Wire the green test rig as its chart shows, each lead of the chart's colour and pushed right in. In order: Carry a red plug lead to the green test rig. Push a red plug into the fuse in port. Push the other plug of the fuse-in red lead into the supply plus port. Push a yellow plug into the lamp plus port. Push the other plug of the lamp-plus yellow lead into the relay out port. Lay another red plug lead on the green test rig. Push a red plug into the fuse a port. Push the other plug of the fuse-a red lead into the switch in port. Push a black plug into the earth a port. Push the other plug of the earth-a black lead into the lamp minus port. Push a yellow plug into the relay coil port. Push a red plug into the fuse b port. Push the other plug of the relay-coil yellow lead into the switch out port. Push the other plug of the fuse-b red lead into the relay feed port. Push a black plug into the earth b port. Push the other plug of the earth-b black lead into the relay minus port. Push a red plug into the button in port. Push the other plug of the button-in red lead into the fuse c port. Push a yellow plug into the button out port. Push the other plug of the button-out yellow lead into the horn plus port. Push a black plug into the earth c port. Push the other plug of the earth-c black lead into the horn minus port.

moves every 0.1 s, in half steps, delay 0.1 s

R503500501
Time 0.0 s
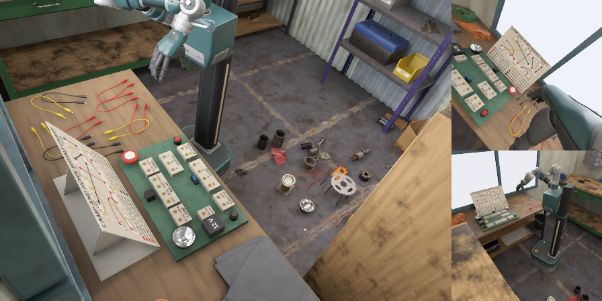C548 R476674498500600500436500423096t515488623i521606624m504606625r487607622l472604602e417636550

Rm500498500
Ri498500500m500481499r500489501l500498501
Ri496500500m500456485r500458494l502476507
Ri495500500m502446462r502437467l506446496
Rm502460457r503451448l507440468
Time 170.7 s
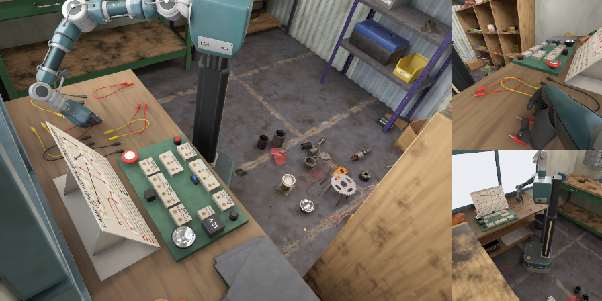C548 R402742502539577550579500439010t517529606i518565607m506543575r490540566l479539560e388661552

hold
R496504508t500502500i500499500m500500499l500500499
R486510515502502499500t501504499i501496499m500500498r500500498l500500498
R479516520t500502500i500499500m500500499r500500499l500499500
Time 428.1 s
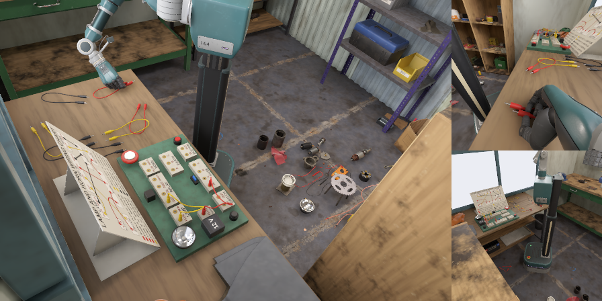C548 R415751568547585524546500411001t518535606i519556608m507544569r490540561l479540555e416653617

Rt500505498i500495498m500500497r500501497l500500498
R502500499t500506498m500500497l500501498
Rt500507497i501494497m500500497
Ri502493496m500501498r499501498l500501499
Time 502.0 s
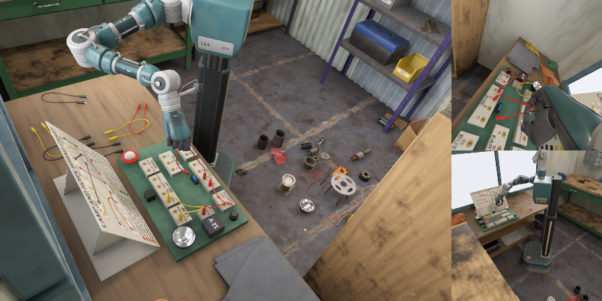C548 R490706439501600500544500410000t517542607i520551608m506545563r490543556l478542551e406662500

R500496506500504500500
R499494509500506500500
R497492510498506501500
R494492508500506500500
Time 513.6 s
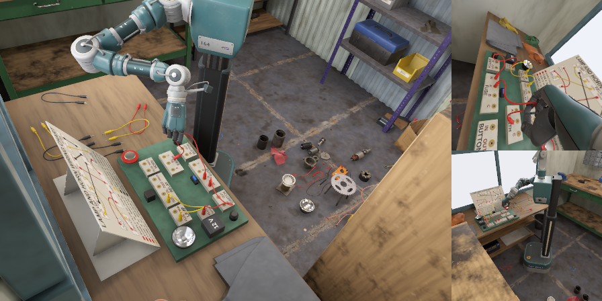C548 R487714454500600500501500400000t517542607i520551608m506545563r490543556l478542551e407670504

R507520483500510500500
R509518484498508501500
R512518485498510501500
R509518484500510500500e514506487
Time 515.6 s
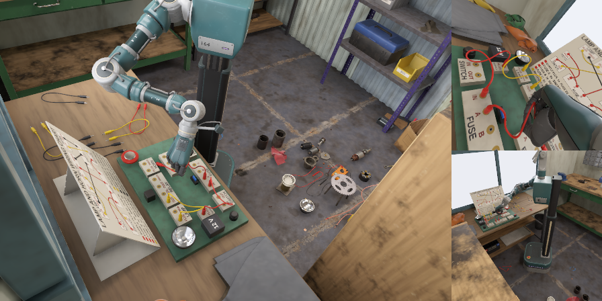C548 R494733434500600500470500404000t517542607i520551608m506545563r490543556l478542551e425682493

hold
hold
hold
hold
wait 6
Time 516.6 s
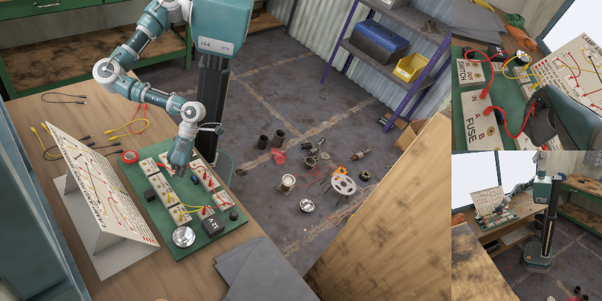C548 R494733434500600500470500405000t517542607i520551608m506545563r490543556l478542551e425682493

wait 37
R503498501
R503496501
hold
R501494504
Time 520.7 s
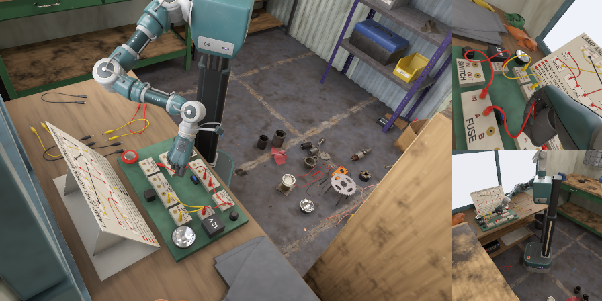C548 R494733434500600500470500405000t517542607i520551608m506545563r490543556l478542551e425682493

R500492506
R500488506
R499484509498498501500e491488499
R499480511
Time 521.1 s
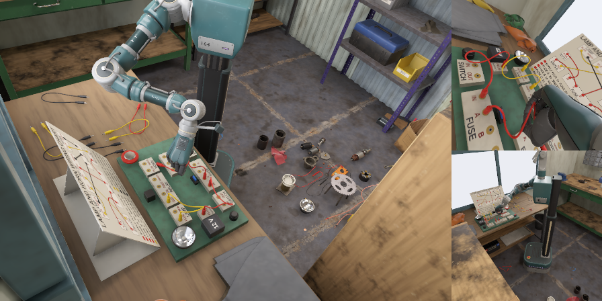C548 R493732435500600500470500405000t517542607i520551608m506545563r490543556l478542551e425682494

R499476515500498500500
R498470520500498500500
R497466522500496500500
R498464524
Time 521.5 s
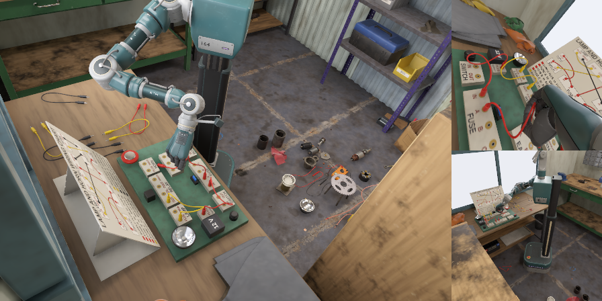C548 R493727438500600500471500404000t517542607i520551608m506545563r490543556l478542551e422679494

R498462524501496502500
R498460524
R497458522500496500500
R498460524e485478501
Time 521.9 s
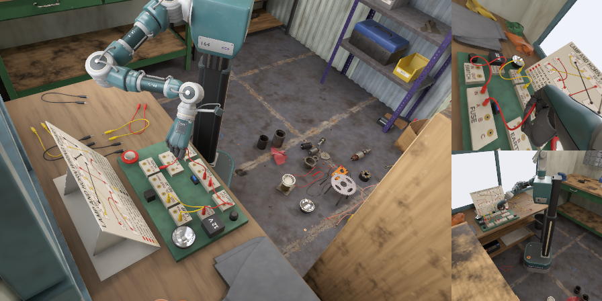C548 R492719442500600499474499403000t517542607i520551608m506545563r490543556l478542551e420677494

R500462525500496500500
R500466525
R500470525
R503472527
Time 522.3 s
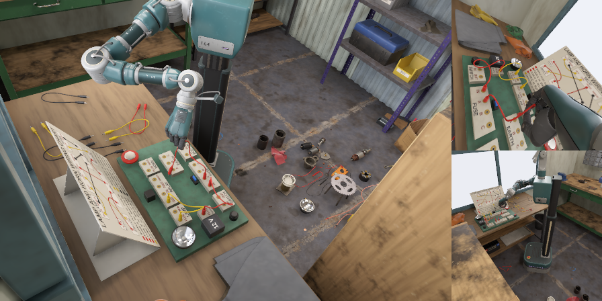C548 R491711447500600499476499403000t517542607i520551608m506545563r490543556l478542551e417673494

R505478526500498500500
R507484521
R506490517
R507492514
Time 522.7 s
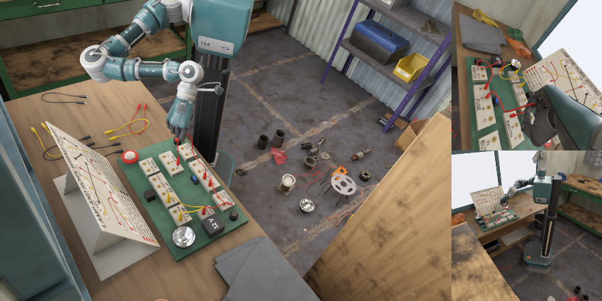C548 R491707452500600499477499403000t517542607i520551608m506545563r490543556l478542551e417672494

R506494511
R504496507
hold
R503498501
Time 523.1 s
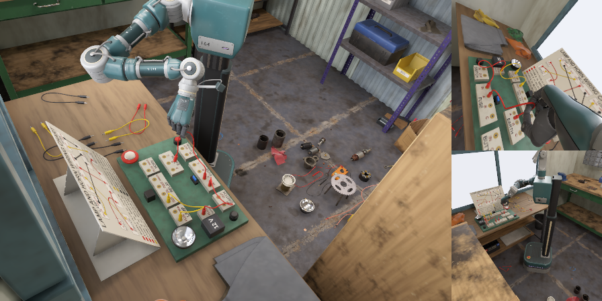C548 R492706454500600499477499403000t517542607i520551608m506545563r490543556l478542551e417672494

hold
hold
hold
hold
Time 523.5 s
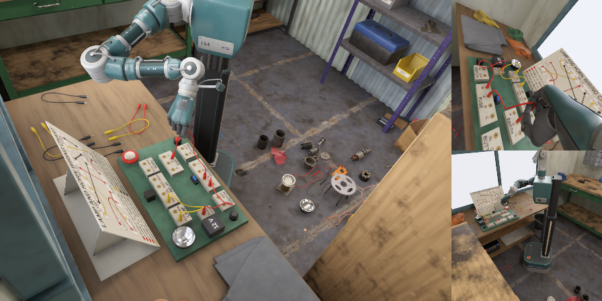C548 R492706454500600499477499403000t517542607i520551608m506545563r490543556l478542551e417672494

hold
hold
hold
hold
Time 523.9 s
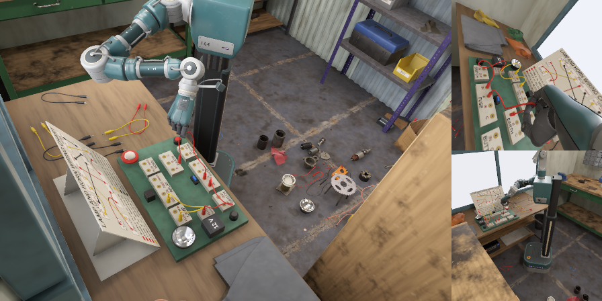C548 R492706454500600499477499403000t517542607i520551608m506545563r490543556l478542551e417672494

hold
hold
hold
hold
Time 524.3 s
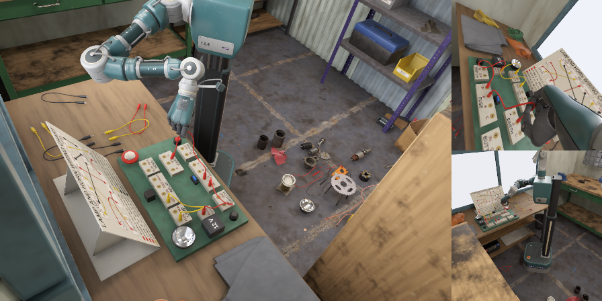C548 R492706454500600499477499403000t517542607i520551608m506545563r490543556l478542551e417672494

hold
hold
hold
hold
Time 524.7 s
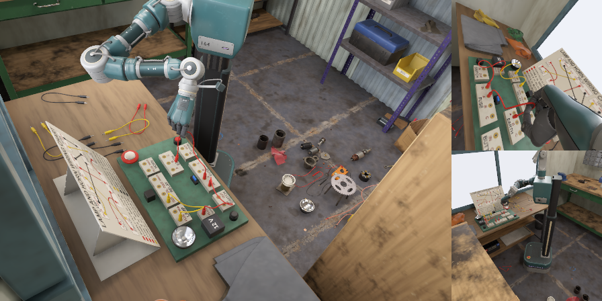C548 R492706454500600499477499403000t517542607i520551608m506545563r490543556l478542551e417672494

hold
hold
hold
hold
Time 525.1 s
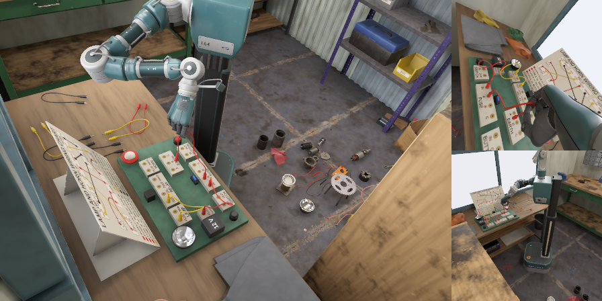C548 R492706454500600499477499403000t517542607i520551608m506545563r490543556l478542551e417672494

hold
hold
hold
hold
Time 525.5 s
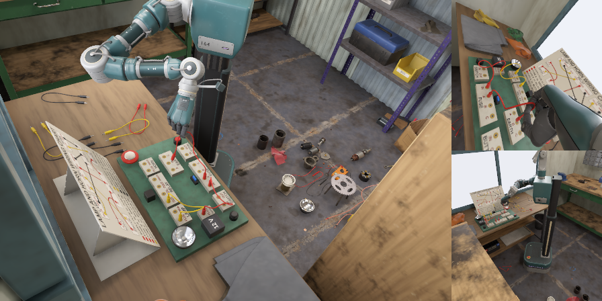C548 R492706454500600499477499403000t517542607i520551608m506545563r490543556l478542551e417672494

hold
hold
hold
hold
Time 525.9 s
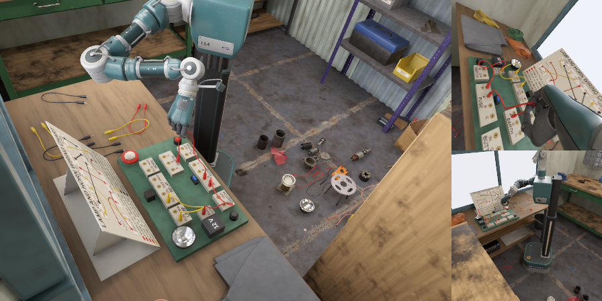C548 R492706454500600499477499403000t517542607i520551608m506545563r490543556l478542551e417672494

hold
hold
hold
hold
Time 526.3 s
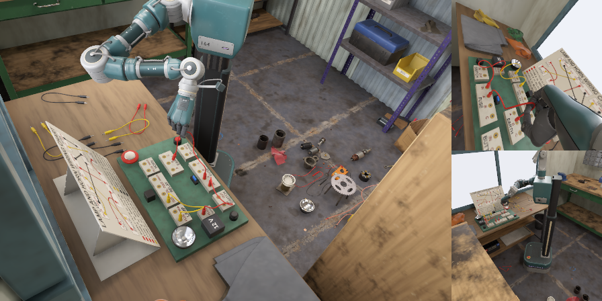C548 R492706454500600499477499403000t517542607i520551608m506545563r490543556l478542551e417672494

hold
hold
hold
hold
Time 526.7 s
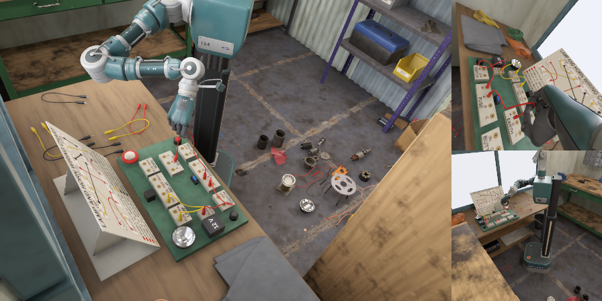C548 R492706454500600499477499403000t517542607i520551608m506545563r490543556l478542551e417672494

hold
hold
hold
hold
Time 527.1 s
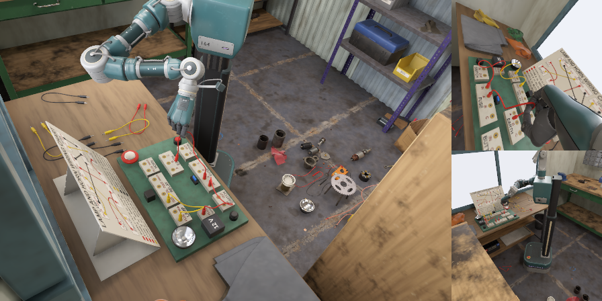C548 R492706454500600499477499403000t517542607i520551608m506545563r490543556l478542551e417672494

hold
hold
hold
hold
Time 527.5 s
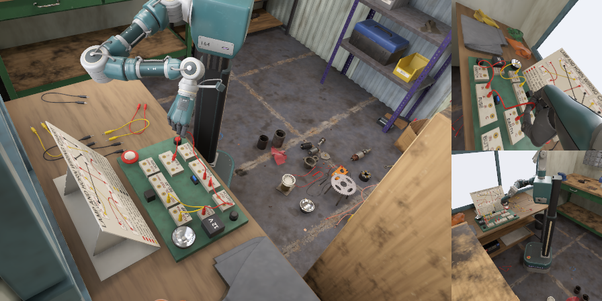C548 R492706454500600499477499403000t517542607i520551608m506545563r490543556l478542551e417672494

hold
hold
hold
hold
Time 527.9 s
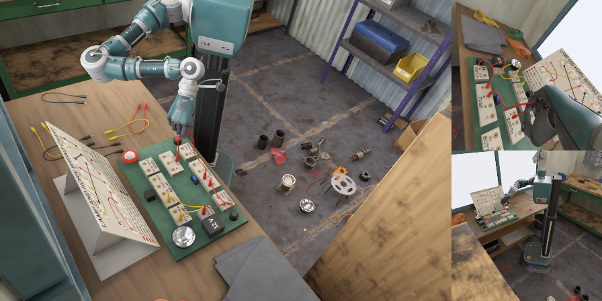C548 R492706454500600499477499403000t517542607i520551608m506545563r490543556l478542551e417672494

hold
hold
hold
hold
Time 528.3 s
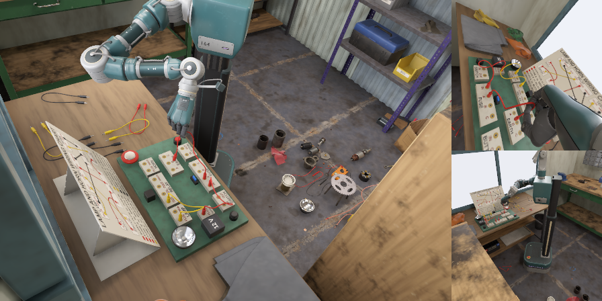C548 R492706454500600499477499403000t517542607i520551608m506545563r490543556l478542551e417672494

hold
hold
hold
hold
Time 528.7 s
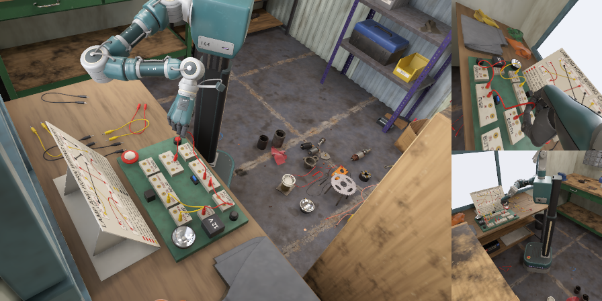C548 R492706454500600499477499403000t517542607i520551608m506545563r490543556l478542551e417672494

hold
hold
hold
hold
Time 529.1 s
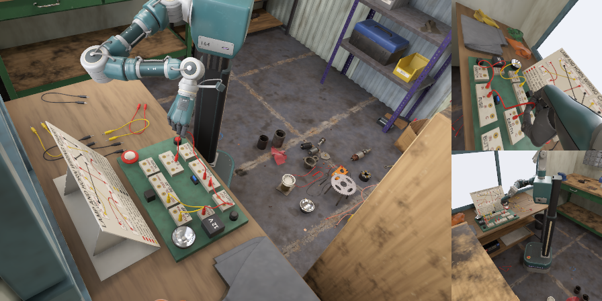C548 R492706454500600499477499403000t517542607i520551608m506545563r490543556l478542551e417672494

hold
hold
hold
hold
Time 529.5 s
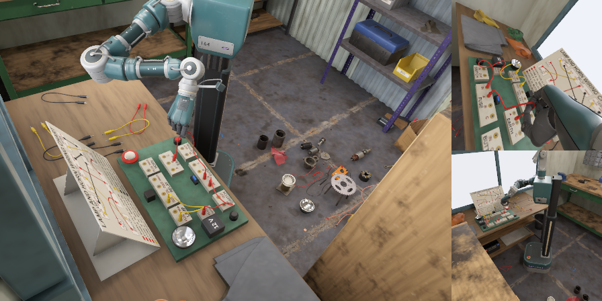C548 R492706454500600499477499403000t517542607i520551608m506545563r490543556l478542551e417672494

hold
hold
hold
hold
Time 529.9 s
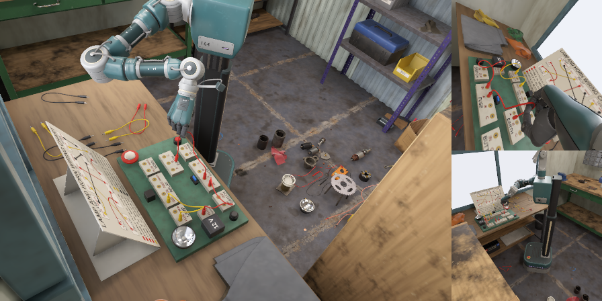C548 R492706454500600499477499403000t517542607i520551608m506545563r490543556l478542551e417672494

hold
hold
hold
hold
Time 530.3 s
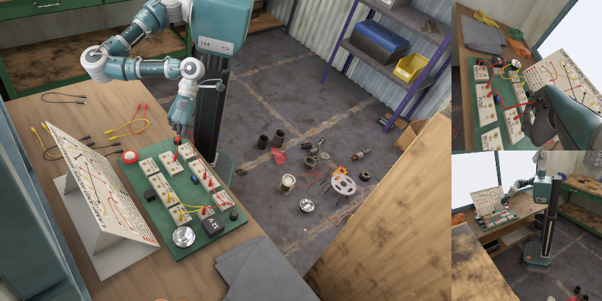C548 R492706454500600499477499403000t517542607i520551608m506545563r490543556l478542551e417672494

R501498502501504502500
R499496503501508502500
R499496503500516500500
R498498505500520500500e510502492
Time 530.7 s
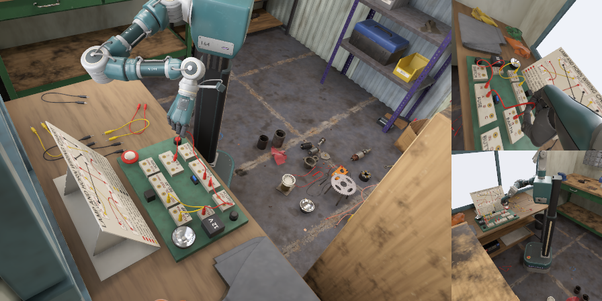C548 R491705454500600500473500404000t517542607i520551608m506545563r490543556l478542551e418672493

R496498508500524500500e510490486
R496496508500526500500e509478482
R498496505500528500500e510474480
R498496505500528500500e512472479
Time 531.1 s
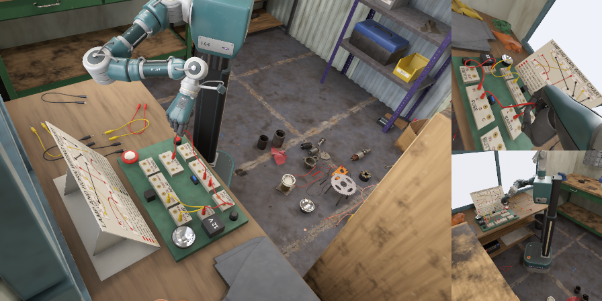C548 R490705455500600500457500410000t517542607i520551608m506545563r490543556l478542551e421669490

R498498505501526502500e511466477
R497498503501526502500e508454474
R499498503502526499500e510446473
R501498502500528500500e512446475
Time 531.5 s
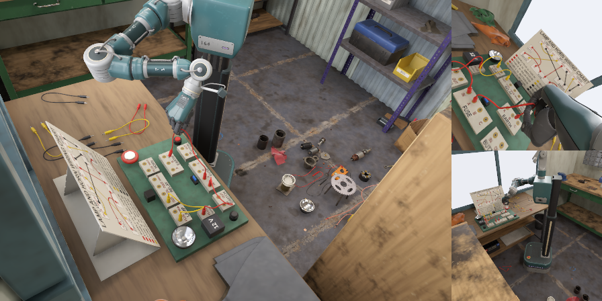C548 R489705456500600500442500418000t517542607i520551608m506545563r490543556l478542551e423663486

R500498500500528500500e516452478
R500500500501528502500e516460480
R500502500502526499500e516466484
R499500498500526500500e516468486
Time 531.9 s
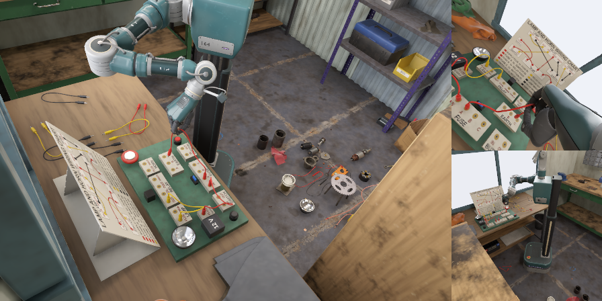C548 R489705455500600500426500433000t517542607i520551608m506545563r490543556l478542551e427652480

R501502497500526500500e516472486
R502502499501526502500e518476485
R502502499500526500500e518482490
R502504499500524500500e512486492
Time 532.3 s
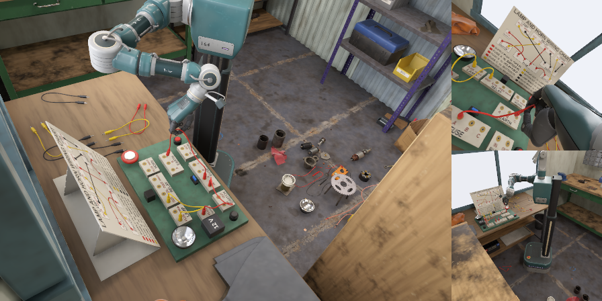C548 R489705455500600500414500448000t517542607i520551608m506545563r490543556l478542551e430647477

R502512499500516500500e511490494
R504520499e509494495
R505518496500502500500e507490496
R507518496e509490495
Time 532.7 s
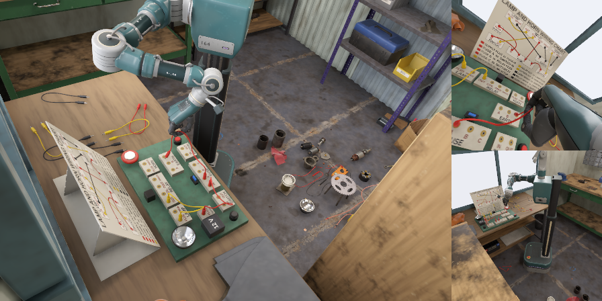C548 R489708454500600500410500457000t517542607i520551608m506545563r490543556l478542551e432646476

R508512493
R511510488e514486493
R509510484e518482492
R510506480
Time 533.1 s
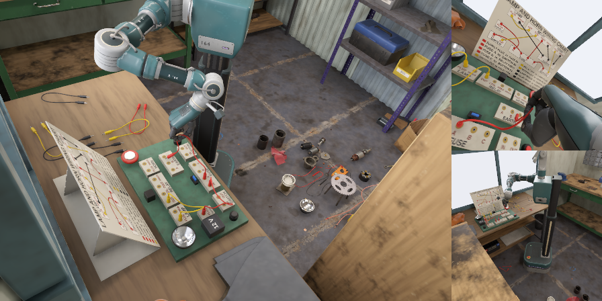C548 R490711452500600500410500457000t517542607i520551608m506545563r490543556l478542551e434644475

R510506480e514484493
R511506482500500500500
R509508482e516484492
R509510484
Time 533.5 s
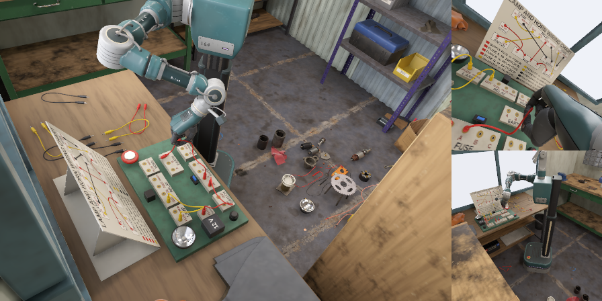C548 R491712448500600500410500457000t517542607i520551608m506545563r490543556l478542551e438640474

R509510484
R509514484e513502494
R509512484
R510512486
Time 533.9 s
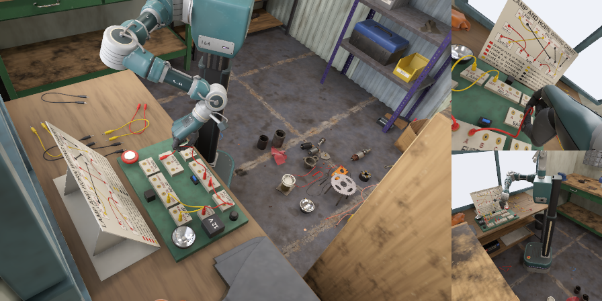C548 R493715444500600501410500457000t517542607i520551608m506545563r490543556l478542551e441640472

R510514486
R508516487
R509516489
R508514491
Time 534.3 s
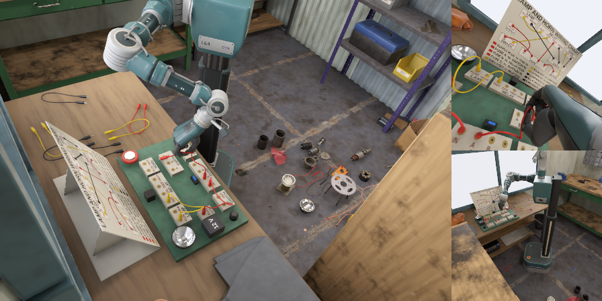C548 R494718441500600501410500457000t517542607i520551608m506545563r490543556l478542551e444642471

R506508492
R502504495
hold
hold
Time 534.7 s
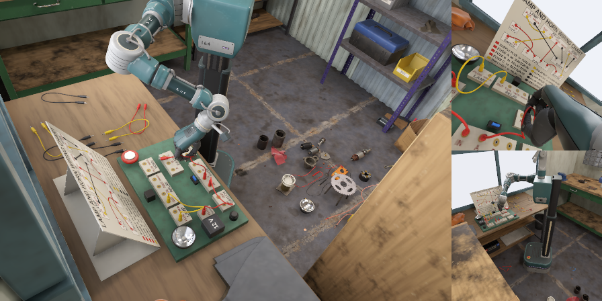C548 R495720439500600501410500457000t517542607i520551608m506545563r490543556l478542551e444643471

hold
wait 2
R504500501
R504502499
R504506494
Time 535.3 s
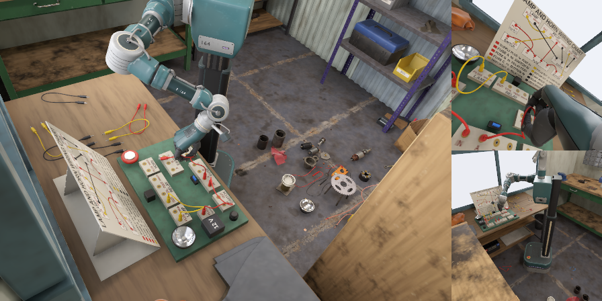C548 R495720439500600500410500457000t517542607i520551608m506545563r490543556l478542551e444643471

R506508492
R508510491
R508512491
R506514492
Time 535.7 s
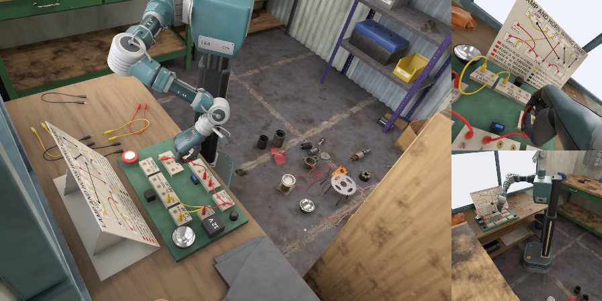C548 R496722437500600500410500457000t517542607i520551608m506545563r490543556l478542551e446644471

R505514490
R505514490
R507514489
R505514490498500501500
